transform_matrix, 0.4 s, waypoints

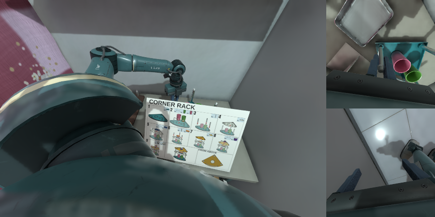R 32 -377 443, 1 -3 -100, -53 85 -3, 110. L 438 408 936, 0 0 -100, 96 -27 0, 15. Base. Head 52 46. Camera 79 63 1382, 43 55 -72, 78 -62 0
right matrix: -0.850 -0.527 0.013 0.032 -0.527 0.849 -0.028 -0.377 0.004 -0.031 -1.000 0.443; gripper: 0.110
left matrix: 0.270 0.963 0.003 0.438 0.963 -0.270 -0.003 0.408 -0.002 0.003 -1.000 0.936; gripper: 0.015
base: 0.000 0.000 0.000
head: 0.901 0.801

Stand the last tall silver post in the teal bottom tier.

left matrix: 0.269 0.963 0.003 0.438 0.963 -0.269 -0.002 0.409 -0.001 0.004 -1.000 0.928; gripper: 0.000
